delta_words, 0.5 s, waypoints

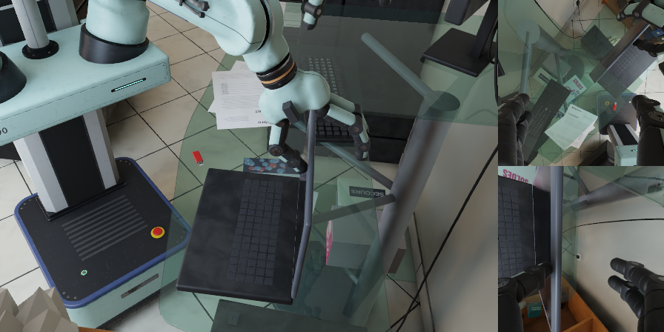R 149 531 571, 52 85 -7, 84 -53 -11, 88, tips 0 -56 177, 15 55 178, -15 55 178. L 188 360 791, 0 100 0, -79 0 -61, 152, tips 0 92 177, 15 -91 178, -15 -91 178. Camera 809, 1 70 71, 100 -2 0

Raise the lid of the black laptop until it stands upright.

R left 2 up 7 open 5t500496500i500504500m500504500 L right 0
